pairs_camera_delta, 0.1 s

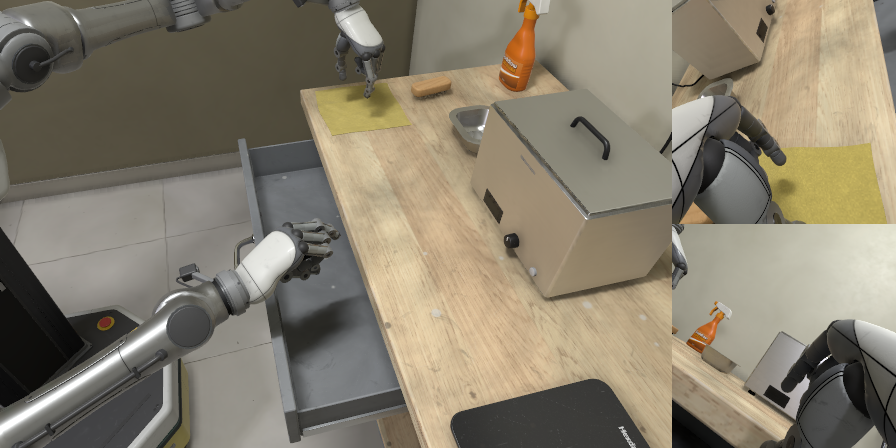R -22 43 765, 67 7 74, 48 -79 -37, 32, tips 13 17 134, 16 84 135, 7 47 80, -11 44 71. L 39 -297 1026, -7 63 77, -71 -58 41, 37, tips 13 -14 134, 16 -88 135, 7 -47 80, -11 -43 71. Camera 1494, 0 -69 -72

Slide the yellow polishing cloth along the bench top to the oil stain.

R: position x=+5 y=+7 z=+13 rotation rx=+1.7 ry=+0.3 rz=-3.6 grip=-1 thumb thumb_x=+0 thumb_y=+0 thumb_z=+0 index index_x=+0 index_y=+0 index_z=+0 middle middle_x=+0 middle_y=+0 middle_z=+0 ring ring_x=+0 ring_y=+0 ring_z=+0 | L: position x=+5 y=+3 z=+7 rotation rx=+0.0 ry=+0.6 rz=+0.0 grip=+1 thumb thumb_x=+0 thumb_y=+0 thumb_z=+0 index index_x=+0 index_y=+0 index_z=+0 middle middle_x=+0 middle_y=+0 middle_z=+0 ring ring_x=+0 ring_y=+0 ring_z=+0
